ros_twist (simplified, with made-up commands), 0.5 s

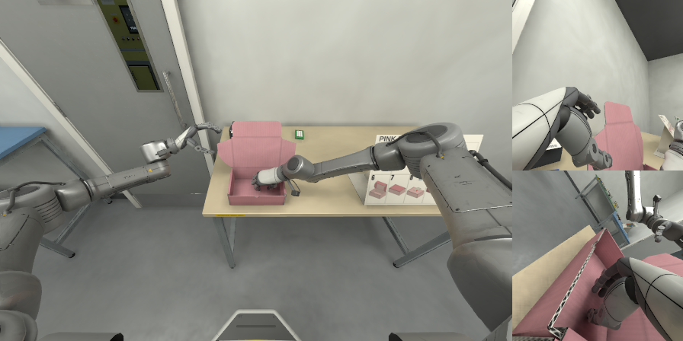R 638 -35 21, 35 5 -94, 4 100 7, 30, tips 15 27 134, 25 73 135, 6 74 135, -11 74 131. L 717 171 224, 3 -92 -40, -71 26 -65, 75, tips 11 -5 134, 25 -97 136, 6 -97 135, -12 -98 131. Base. Head 0 45. Camera 135 2 637, 71 0 -71, 0 -100 0

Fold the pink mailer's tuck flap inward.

right_twist: {linear: {x: 0.000, y: 0.000, z: 0.000}, angular: {x: 0.00, y: 0.00, z: 0.00}}
right_gripper: {position: 0.030}
right_thumb: {thumb_x: 0.000, thumb_y: 0.000, thumb_z: 0.000}
right_index: {index_x: 0.000, index_y: 0.000, index_z: 0.000}
right_middle: {middle_x: 0.000, middle_y: 0.000, middle_z: 0.000}
right_ring: {ring_x: 0.000, ring_y: 0.000, ring_z: 0.000}
left_twist: {linear: {x: 0.038, y: -0.012, z: -0.004}, angular: {x: -0.07, y: 0.01, z: 0.04}}
left_gripper: {position: 0.102}
left_thumb: {thumb_x: -0.001, thumb_y: 0.019, thumb_z: 0.000}
left_index: {index_x: 0.000, index_y: -0.019, index_z: 0.001}
left_middle: {middle_x: -0.001, middle_y: -0.020, middle_z: 0.000}
left_ring: {ring_x: 0.000, ring_y: -0.018, ring_z: 0.000}
cmd_vel: {linear: {x: 0.000, y: 0.000}, angular: {z: 0.000}}
head: {pan: 0.00, tilt: 0.00}
